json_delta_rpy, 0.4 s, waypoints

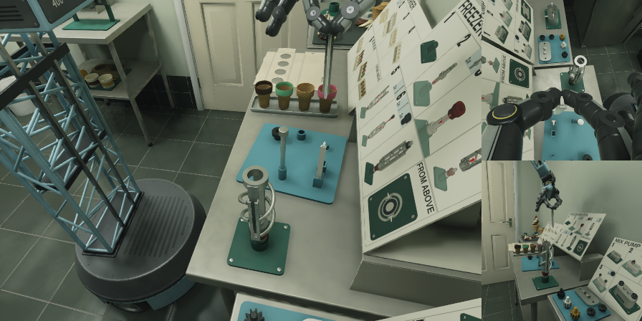R 716 -203 412, -18 -65 -74, -97 25 1, 0, tips 0 -11 174, 30 95 176, 0 6 177, -30 95 176. Camera 655 -671 588, -15 69 -71, 99 13 -8

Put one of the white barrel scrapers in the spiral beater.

{"arm": {"position": {"x": -57.9, "y": -98.2, "z": 20.0}, "rotation": {"roll": -0.7, "pitch": -0.3, "yaw": -0.9}, "thumb": {"thumb_x": 0.0, "thumb_y": 24.5, "thumb_z": -13.7}, "index": {"index_x": 0.0, "index_y": -0.3, "index_z": 0.2}, "middle": {"middle_x": 0.0, "middle_y": -40.0, "middle_z": -26.9}, "ring": {"ring_x": 0.0, "ring_y": -0.4, "ring_z": 0.2}}}
